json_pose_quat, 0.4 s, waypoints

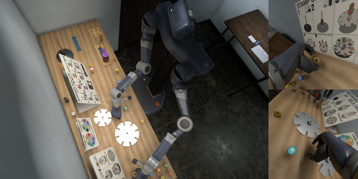R 494 199 44, 0 0 -100, 34 94 0, 25, tips 15 19 124, 15 75 126, 7 44 74, -10 40 66, -22 39 60. L 574 647 124, 13 -12 -99, -68 -73 0, 43, tips 15 -18 124, 24 -75 125, 6 -76 125, -10 -40 65, -21 -39 59. Base. Camera 656 430 1393, -26 -26 -93, -89 44 13
{"right": {"position": [0.494, 0.199, 0.044], "rotation": [0.001, -0.174, -0.985, 0.000], "gripper": 0.025, "thumb": [0.015, 0.019, 0.124], "index": [0.015, 0.075, 0.126], "middle": [0.007, 0.044, 0.074], "ring": [-0.010, 0.040, 0.066], "little": [-0.022, 0.039, 0.060]}, "left": {"position": [0.574, 0.647, 0.124], "rotation": [0.032, 0.927, -0.366, 0.080], "gripper": 0.043, "thumb": [0.015, -0.018, 0.124], "index": [0.024, -0.075, 0.125], "middle": [0.006, -0.076, 0.125], "ring": [-0.010, -0.040, 0.065], "little": [-0.021, -0.039, 0.059]}, "base": [0.000, 0.000, 0.000]}

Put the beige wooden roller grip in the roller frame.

{"right": {"thumb": [0.015, 0.020, 0.124], "index": [0.015, 0.074, 0.126], "little": [-0.021, 0.039, 0.059]}, "left": {"position": [0.573, 0.646, 0.095], "rotation": [0.032, 0.928, -0.361, 0.080], "gripper": 0.045, "thumb": [0.015, -0.017, 0.124], "index": [0.024, -0.077, 0.125], "middle": [0.006, -0.077, 0.125], "ring": [-0.010, -0.040, 0.066], "little": [-0.022, -0.039, 0.060]}}
